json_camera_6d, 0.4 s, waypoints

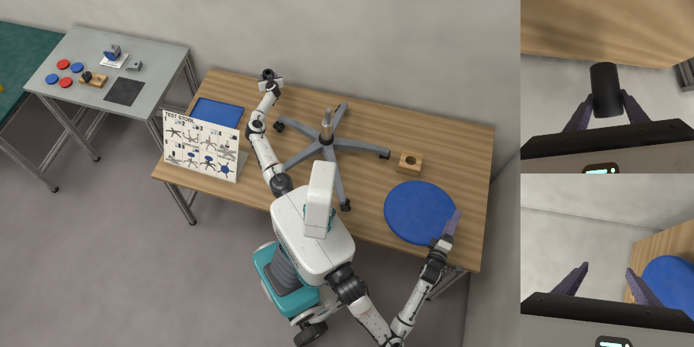R 766 177 1596, 52 -77 38, 9 49 86, 90. L 43 -539 2225, -9 -52 85, -98 18 0, 62. Base. Camera 1806, -9 -49 -87
{"right": {"position": [0.766, 0.177, 1.596], "rotation": [0.849, 0.413, -0.329, 0.095, 0.494, 0.864], "gripper": 0.090}, "left": {"position": [0.043, -0.539, 2.225], "rotation": [0.153, 0.836, 0.527, -0.984, 0.178, 0.003], "gripper": 0.062}, "base": [0.000, 0.000, 0.000]}

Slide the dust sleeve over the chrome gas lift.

{"right": {"position": [0.766, 0.178, 1.596], "rotation": [0.849, 0.413, -0.329, 0.094, 0.494, 0.864], "gripper": 0.090}, "left": {"position": [0.120, -0.556, 2.102], "rotation": [0.054, 0.843, 0.535, -0.995, -0.003, 0.104], "gripper": 0.052}, "base": [0.000, 0.000, 0.000]}
